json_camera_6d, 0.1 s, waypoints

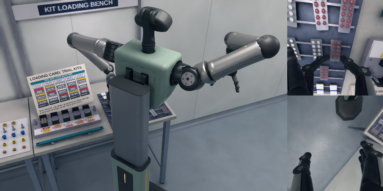R 481 -58 1605, -1 80 60, -83 -34 44, 126, tips 0 -75 145, 23 74 147, 0 74 147, -23 74 147. L -218 85 1970, -1 80 60, -92 22 -31, 26, tips 0 23 145, 23 -102 129, 0 -21 146, -23 -103 129. Base. Camera 1312, 1 -80 -60
{"right": {"position": [0.481, -0.058, 1.605], "rotation": [-0.559, 0.493, -0.667, -0.829, -0.342, 0.442], "gripper": 0.126, "thumb": [0.000, -0.075, 0.145], "index": [0.023, 0.074, 0.147], "middle": [0.000, 0.074, 0.147], "ring": [-0.023, 0.074, 0.147]}, "left": {"position": [-0.218, 0.085, 1.970], "rotation": [0.384, 0.557, -0.737, -0.923, 0.221, -0.314], "gripper": 0.026, "thumb": [0.000, 0.023, 0.145], "index": [0.023, -0.102, 0.129], "middle": [0.000, -0.021, 0.146], "ring": [-0.023, -0.103, 0.129]}, "base": [0.000, 0.000, 0.000]}

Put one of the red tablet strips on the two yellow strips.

{"right": {"position": [0.481, -0.058, 1.606], "rotation": [-0.558, 0.493, -0.667, -0.829, -0.342, 0.442], "gripper": 0.126, "thumb": [0.000, -0.075, 0.145], "index": [0.023, 0.074, 0.147], "middle": [0.000, 0.074, 0.147], "ring": [-0.023, 0.074, 0.147]}, "left": {"position": [-0.217, 0.100, 1.983], "rotation": [0.382, 0.558, -0.737, -0.924, 0.223, -0.310], "gripper": 0.026, "thumb": [0.000, 0.022, 0.145], "index": [0.023, -0.102, 0.129], "middle": [0.000, -0.021, 0.146], "ring": [-0.023, -0.102, 0.130]}, "base": [0.000, 0.000, 0.000]}
